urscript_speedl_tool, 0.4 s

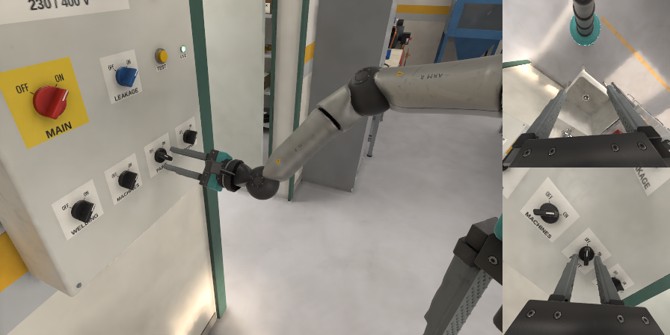R -184 364 617, -90 0 43, 31 -70 65, 31. L 140 219 72, 0 100 0, 33 0 -94, 80. Camera 1583, 0 53 85, 100 1 0

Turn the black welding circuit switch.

speedl(in_tool([0.100, -0.103, -0.051, 0.00, 0.00, 1.05]), a=5) # right
rq_move(157) # right
speedl(in_tool([0.000, 0.000, 0.000, 0.00, 0.00, 0.00]), a=5) # left
rq_move(0) # left
